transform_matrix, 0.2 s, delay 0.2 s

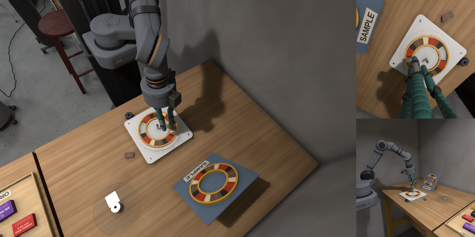R 530 -24 92, 18 -5 -98, -23 -97 1, 26. Base. Camera 785 -159 681, -37 28 -89, 57 82 2
matrix: 0.957 -0.227 0.179 0.530 -0.222 -0.974 -0.048 -0.024 0.185 0.006 -0.983 0.092; gripper: 0.026
base: 0.000 0.000 0.000

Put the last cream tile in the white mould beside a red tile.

matrix: 0.934 -0.312 0.173 0.470 -0.308 -0.950 -0.052 -0.084 0.181 -0.004 -0.983 0.078; gripper: 0.022
